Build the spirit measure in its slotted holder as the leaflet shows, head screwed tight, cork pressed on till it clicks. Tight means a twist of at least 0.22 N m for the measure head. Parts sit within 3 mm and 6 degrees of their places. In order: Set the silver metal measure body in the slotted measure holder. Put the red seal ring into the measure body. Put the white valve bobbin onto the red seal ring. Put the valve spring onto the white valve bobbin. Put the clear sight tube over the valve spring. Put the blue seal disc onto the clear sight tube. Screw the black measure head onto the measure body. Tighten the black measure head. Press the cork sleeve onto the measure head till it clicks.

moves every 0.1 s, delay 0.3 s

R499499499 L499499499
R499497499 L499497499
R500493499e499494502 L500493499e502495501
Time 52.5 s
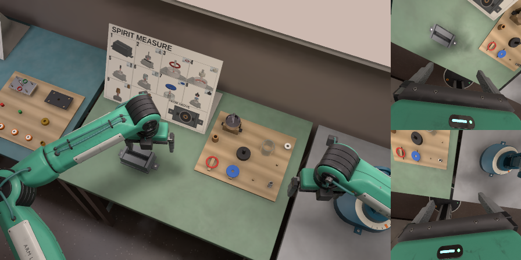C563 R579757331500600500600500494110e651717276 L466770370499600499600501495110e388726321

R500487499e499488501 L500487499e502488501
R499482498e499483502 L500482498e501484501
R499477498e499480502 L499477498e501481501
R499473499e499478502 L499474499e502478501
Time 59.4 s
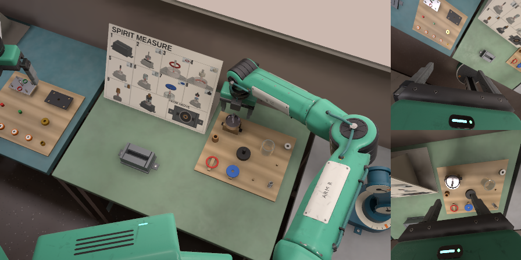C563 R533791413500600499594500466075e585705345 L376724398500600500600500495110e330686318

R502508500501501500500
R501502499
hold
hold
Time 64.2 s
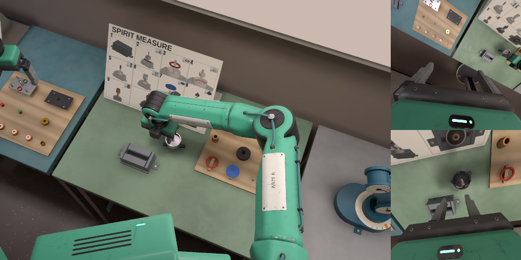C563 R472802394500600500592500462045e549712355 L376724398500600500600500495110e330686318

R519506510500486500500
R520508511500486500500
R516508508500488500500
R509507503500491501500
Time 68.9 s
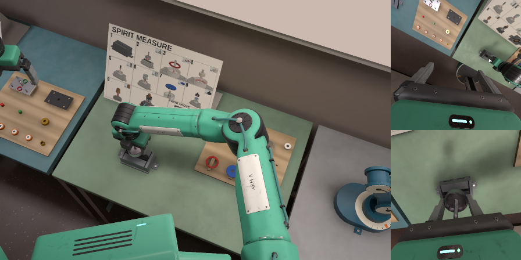C563 R450806386500600500592500462054e530716355 L376724398500600500600500495110e331686318

R502519500501500500500
R502515500
R501509500
R501505500
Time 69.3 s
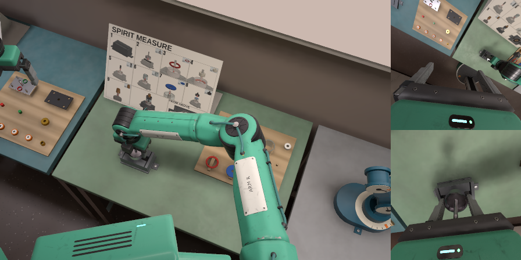C563 R450813386500600500592500461054e529721354 L376724398500600500600500495110e331686319

hold
hold
hold
hold
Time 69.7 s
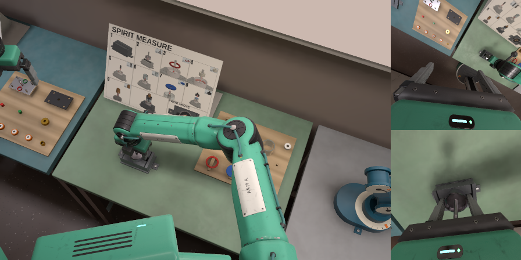C563 R450816386500600500592500461054e528722353 L376723398500600500600500495110e331686319

R501499500500500500500
hold
hold
hold
R501499499
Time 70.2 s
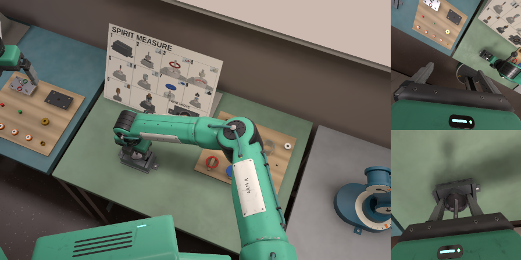C563 R450816386500600500592500461054e528722354 L376724398500600500600500495110e331686319

hold
R501499499500500500500
hold
hold
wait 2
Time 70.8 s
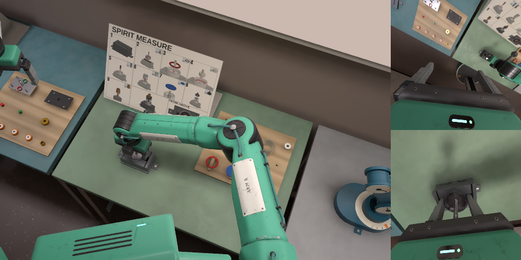C563 R450816386500600499592500461054e528722354 L376724398500600500600500495110e331686319

hold
R501499499500500500515
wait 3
R501498498
R501491499501499500500
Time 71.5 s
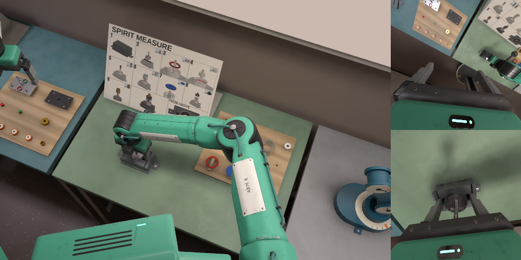C563 R450816386500600499592500460069e528722354 L376724398500600500600500495110e331686319

R502481500
R502467500
R503457499
R510456498
R521464497
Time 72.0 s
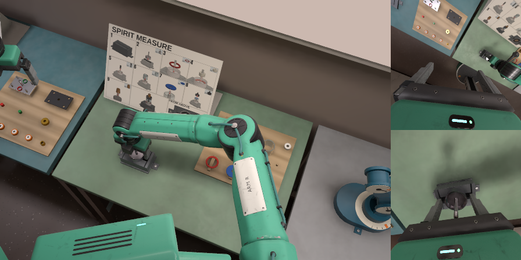C563 R450811386500600500592500461069e530717355 L376724398500600500600500495110e331686319

R535481496
R546499496
R551510495
R551512495
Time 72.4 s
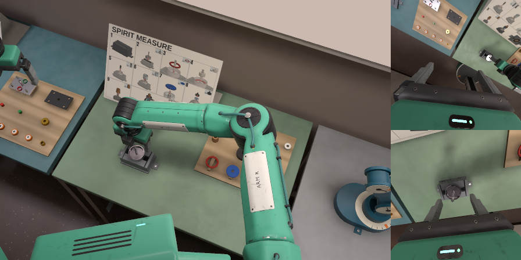C563 R458794386500600501592500461069e541708356 L376724398500600500600500495110e331686319

R550512495
R550511495
R550510495
R551510495500499500500e536498488
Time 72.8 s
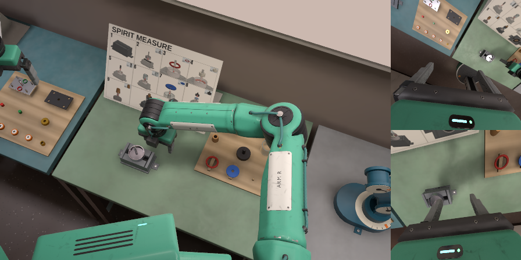C563 R476798384500600500592500461069e559708354 L376724398500600500600500495110e330686318

R551511495
R550511496
R544513496
R536515496
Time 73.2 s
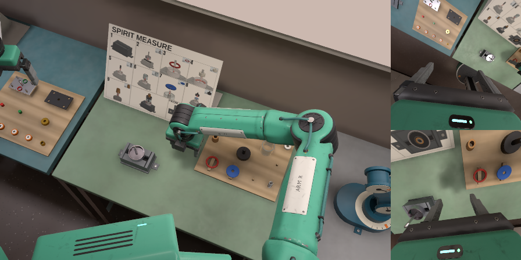C563 R497803383500600500593500462069e576707349 L376724398500600500600500495110e330687318

R523516497
R511514498
R503508499
hold
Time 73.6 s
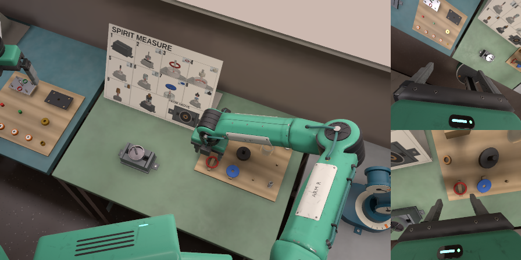C563 R514809382500600500592500462069e586710343 L376723398500600500600500495110e330687318

hold
hold
R500509498500500500491
R500519498
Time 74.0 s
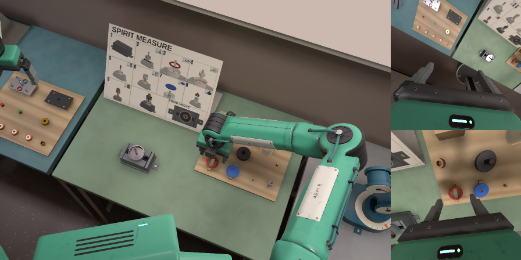C563 R516812382500600500593500462069e586711343 L376724398500600500600500495110e330687318

R500524498
R500521499
R501516498
R501510499
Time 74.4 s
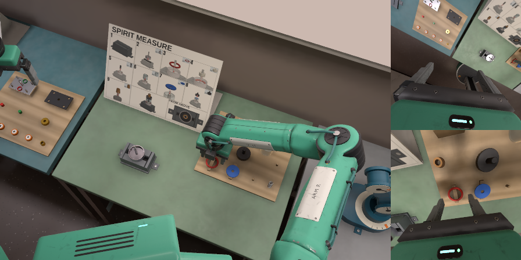C563 R515818382500600500593500462060e585715344 L376724398500600500600500495110e330687318

hold
hold
R501499499
hold
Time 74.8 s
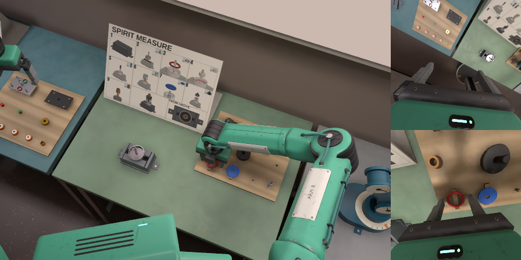C563 R515824382500600500593500462060e583718344 L376724398500600500600500495110e330687318

R501499499500500500475
hold
hold
hold
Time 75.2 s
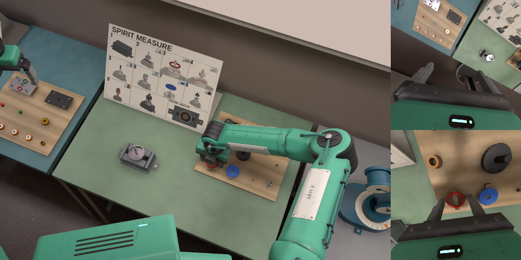C563 R515824382500600500593500462040e583718344 L376724398500600500600500495110e330687318

R501498499500500500497
R500490499
R500480499
R496468499
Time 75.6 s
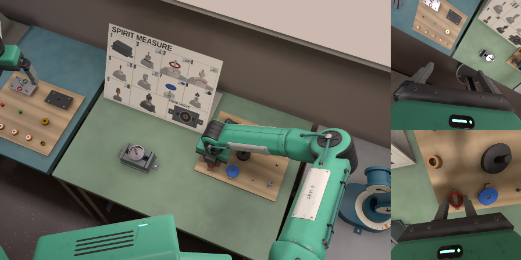C563 R515824382500600500593500462033e583718344 L376724398500600500600500495110e330687318

R491459499e500476504
R481455501
R471457501
R461464502
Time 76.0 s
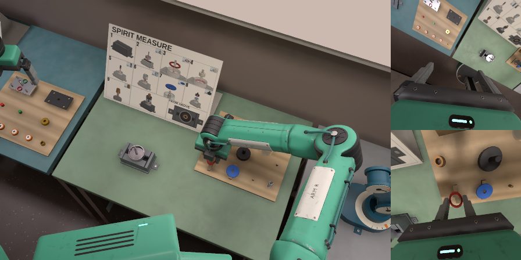C563 R513809382500600500592500462033e585711344 L376723398500600500600500495110e330687318

R454471503
R450479502
R448484503
R447490502
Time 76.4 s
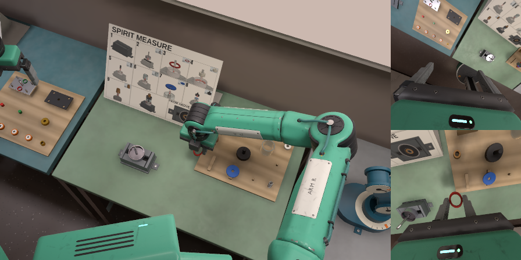C563 R498796383500600500593500462033e576704349 L376724398500600500600500495110e330687318

R446495502e449503513
R446500502
R448502503
R453506502
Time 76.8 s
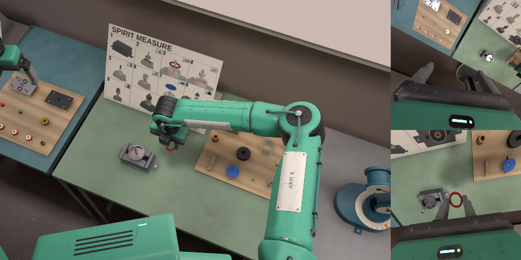C563 R475792384500600499592499462033e556704355 L376724398500600500600500495110e330687318

R461508502
R472507501
R483505500
R493503499
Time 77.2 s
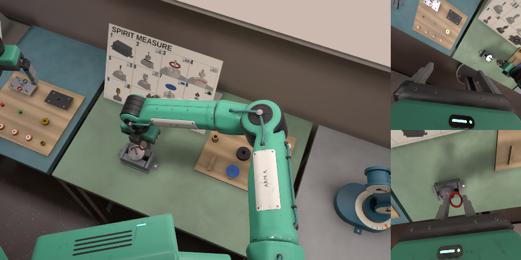C563 R455795385501600499593499462033e537708356 L376724398500600500600500495110e331687319

R499501499
hold
hold
R501501499
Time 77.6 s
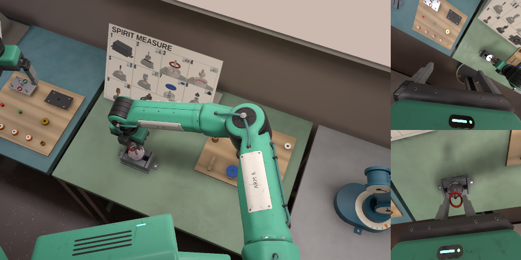C563 R450796386500600500593500462033e532710356 L376724398500600500600500495110e331687319

R501504499
R501506499
R501506499
R501510499
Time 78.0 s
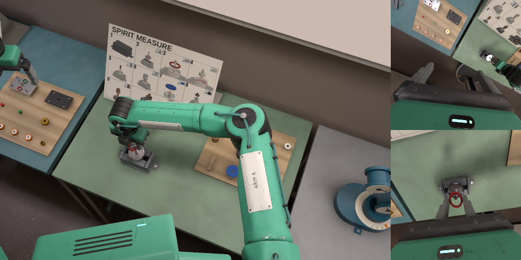C563 R450798386500600500593500462033e532711356 L376724398500600500600500495110e331687319

R501514499
R501517498
R501518499
R501517499
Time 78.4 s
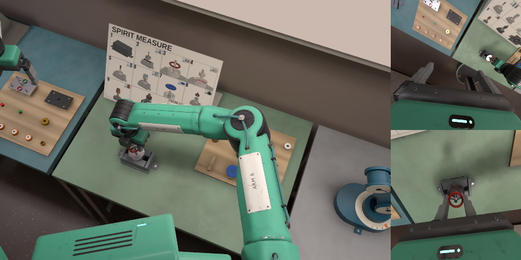C563 R450802386500600500593500462037e531714356 L376724398500600500600500495110e331687319

R501514499500500500490
R501509499500500500490
R501506498501500500490
R501503499501500500490
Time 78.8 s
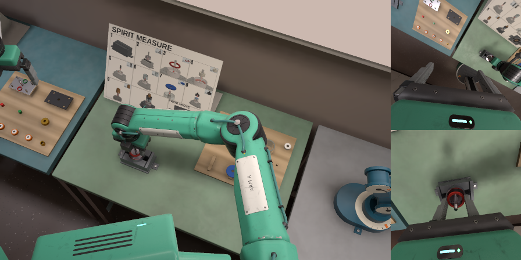C563 R450810386500600500593499462043e529718355 L376724398500600500600500495110e331687319

hold
hold
hold
hold
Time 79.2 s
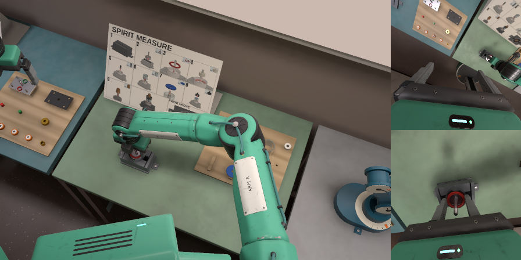C563 R450812386501600500593500462045e529719354 L376724398500600500600500495110e331687319

hold
R501498499500500501515
hold
R501499498500500500500
hold
R501493499
R501481499
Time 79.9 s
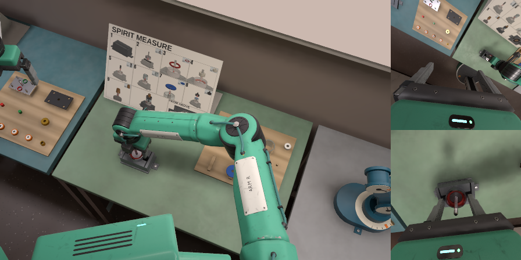C563 R450811386500600500593500462060e529719354 L376724398500600500600500495110e331687319

R504467499
R508456499
R522461501
R541477502
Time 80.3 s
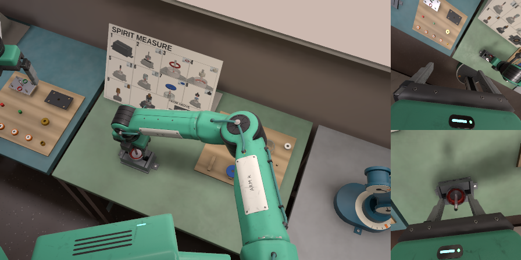C563 R450804386500600500593500462060e531715355 L376724398500600500600500495110e331687319

R555494503
R559502503e547494495
R559505503
R558506503
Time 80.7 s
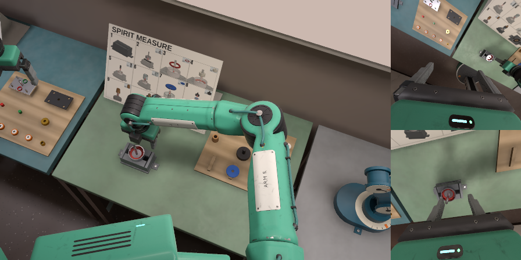C563 R465794387500600500593500462060e547707356 L376724398500600500600500495110e331687319

R558507503
R558506503
R559506503
R559507503
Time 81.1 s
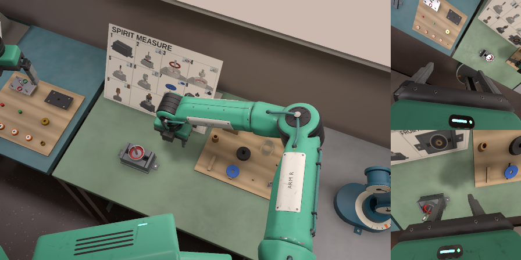C563 R492797390500600500593500462060e567706352 L376724398500600500600500495110e330687318

R559507503e536499482
R558506503e534498481
R557505503e531500481
R558506503e531501479
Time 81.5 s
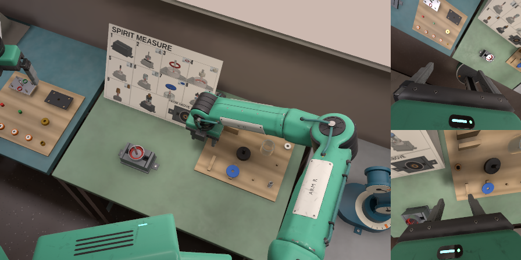C563 R514800391500600500593500462060e584706345 L376724398500600500600500495110e330686318

R559506503e527500480
R559505504
R558505504
R558506502
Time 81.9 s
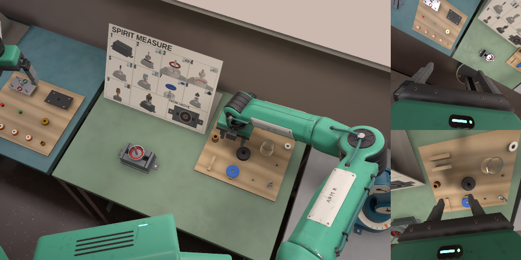C563 R538802393500600500593500462060e598705336 L376724398500600500600500495110e330687318

R558505503
R558506503
R554509503
R547511502
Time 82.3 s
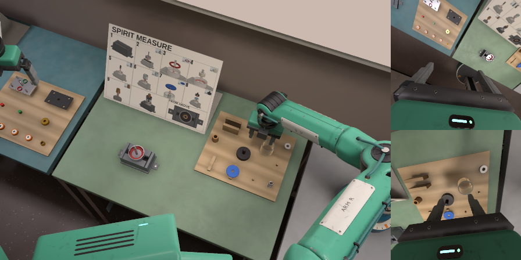C563 R562805395500600500593500462060e608706327 L376724398500600500600500495110e330686318

R534512502
R519513501
R507510500
R502504499
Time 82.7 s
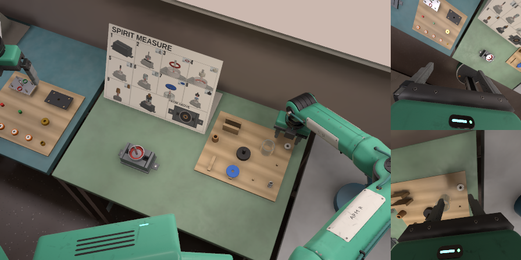C563 R583810397500600499593500462060e613709322 L377723398500600500600500495110e330686318

hold
hold
hold
R499509499500500500478e494504507
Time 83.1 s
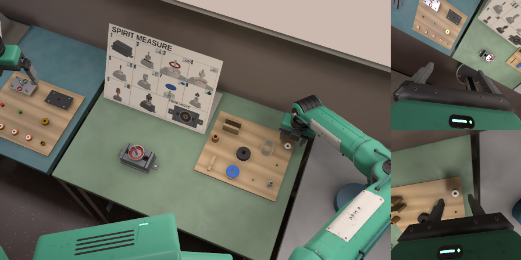C563 R584812397500600500593500462060e612711322 L376724398500600500600500495110e330686318

R498519499
R499524499
R499521499
R499516498
R500510498501500500500
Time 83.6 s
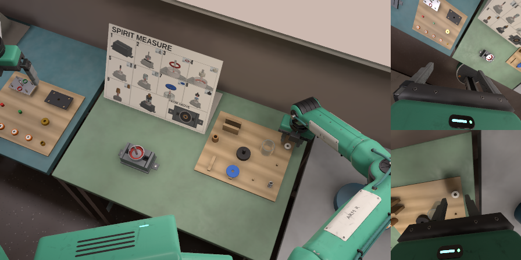C563 R584818397500600499593500462038e610713324 L376723398500600500600500495110e331687318

hold
hold
R500499499
hold
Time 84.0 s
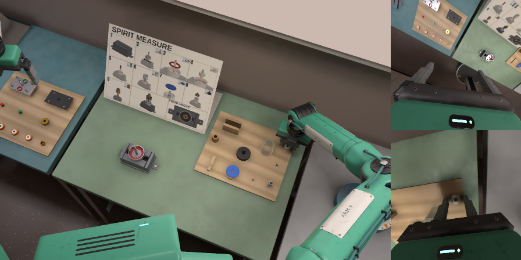C563 R584824397500600500593500462038e609716325 L377723398500600500600500495110e330687318

R500499499500500500480
hold
hold
hold
R500498499
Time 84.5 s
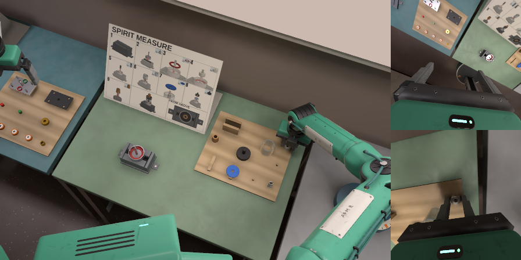C563 R584824397500600500593500462023e609716325 L377723398500600500600500495110e330687318

R500490499500500500492
R498479499
R492467498
R483460498
R470461497e498479506
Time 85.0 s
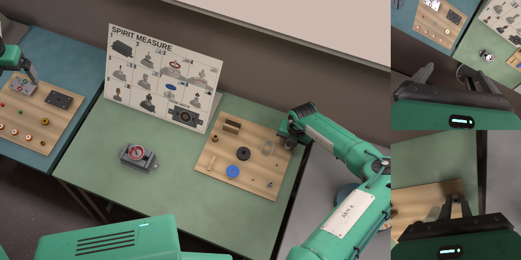C563 R583820397500600500593500462022e610714324 L377724398500600500600500495110e330687318

R458466496
R450473495
R447479495
R445484495
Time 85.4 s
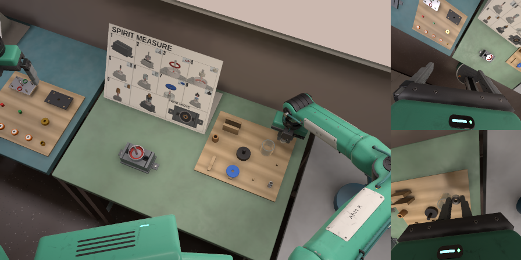C563 R572805396500600500593500462022e611705325 L377723398500600500600500495110e330686318

R444487495
R444489495e474495524
R444491495
R444492494
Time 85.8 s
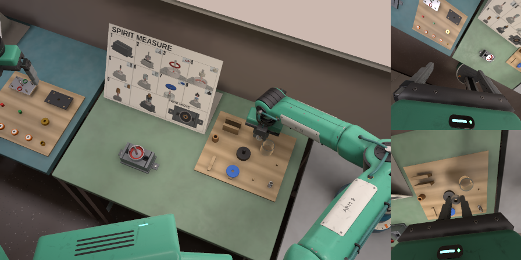C563 R548798394500600500593500462022e604703331 L376724398500600500600500495110e330686318

R444493495
R444495495
R444496494
R444496494
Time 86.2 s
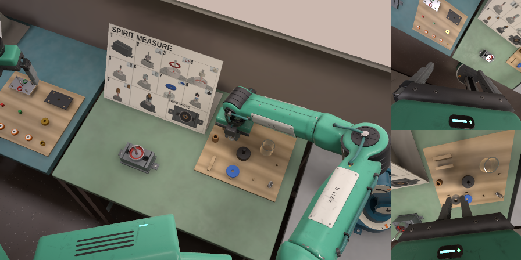C563 R525794392500600500593500462022e592702341 L376723398500600500600500495110e331687318

R444497495e458503520
R444498495e455502519
R444498494
R444499494
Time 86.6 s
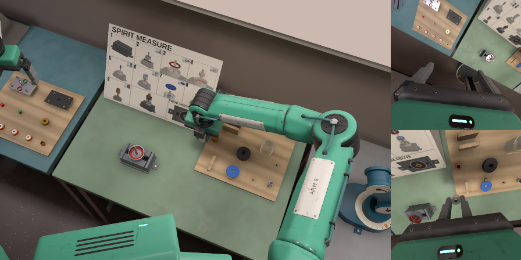C563 R501793390500600500593500462022e576703349 L376724398500600500600500495110e330687318

R444499495
R444500495
R445500495
R451500495
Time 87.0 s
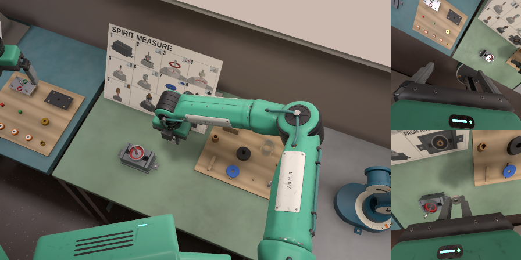C563 R476793388500600500593500462022e556705355 L376724398500600500600500495110e331687318

R458500495
R470501496
R481500497
R492500499
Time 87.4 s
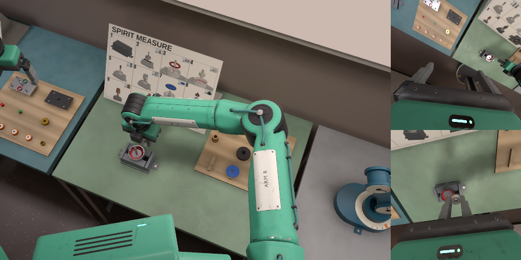C563 R453794386500600500593500462022e537708356 L376724398500600500600500495110e331687319

hold
hold
hold
R501501498
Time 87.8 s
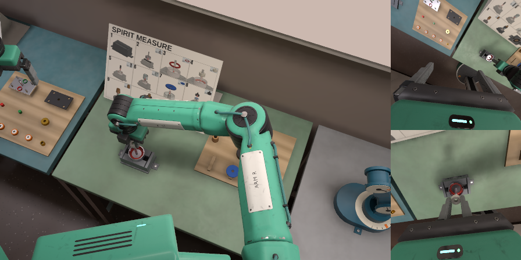C563 R450794386500600500593500462022e532709356 L376724398500600500600500495110e331687319

R501504498
R501506498
R501507499
R501511499
R501516499
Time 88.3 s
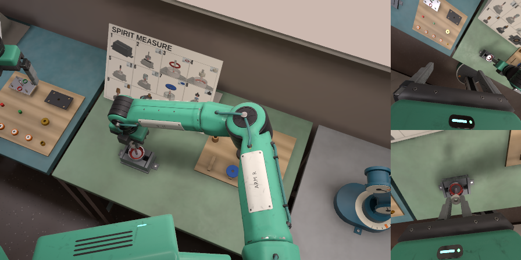C563 R450796386500600500593500462022e532710356 L376724398500600500600500495110e331687319

R501519498
R501520498
R501519499
R501516499
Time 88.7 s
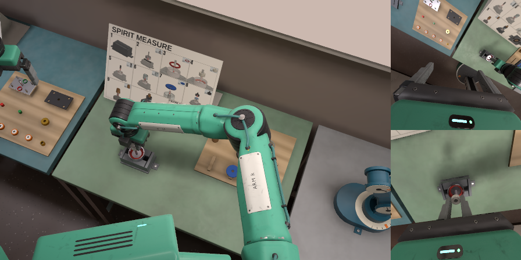C563 R450802386500600500593500462022e531714356 L376724398500600500600500495110e331687319

R501512499
R501507499
hold
hold
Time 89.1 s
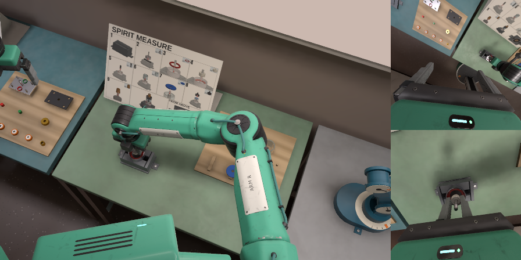C563 R450810386500600500593500462022e529719355 L376724398500600500600500495110e331687319

R501499499
hold
R501499499500500500528
hold
hold
